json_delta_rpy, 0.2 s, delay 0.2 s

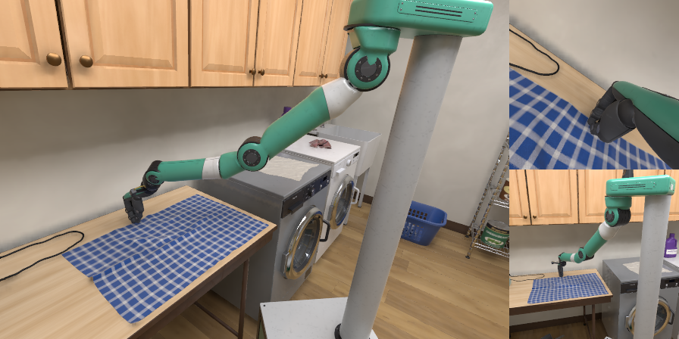R 805 -260 770, 0 1 -100, 74 -67 -1, 0, tips 19 53 151, 29 65 155, 5 65 153. Camera 517 780 1393, -17 -92 -35, -99 15 8

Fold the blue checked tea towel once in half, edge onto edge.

{"arm": {"position": {"x": -4.5, "y": 3.7, "z": 2.2}, "rotation": {"roll": -0.4, "pitch": -0.8, "yaw": 0.0}, "grip": 0.28, "thumb": {"thumb_x": -0.1, "thumb_y": -2.2, "thumb_z": 0.4}, "index": {"index_x": 0.0, "index_y": 3.1, "index_z": 0.4}, "middle": {"middle_x": 0.4, "middle_y": 3.1, "middle_z": 0.3}}}
